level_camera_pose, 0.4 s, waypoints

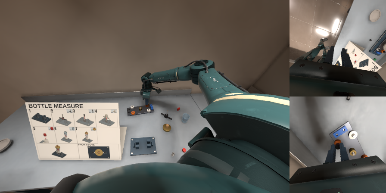R 18 519 528, 1 100 0, -15 0 -99, 15. L -560 235 25, 0 100 -1, -22 1 97, 24. Base. Head -35 41. Camera 570, 0 66 75, 100 0 0
R504630382501600500485500401015 L360559256500600499478501597024 B500500500 E500500

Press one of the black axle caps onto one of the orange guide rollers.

R504633382501600500485501401008
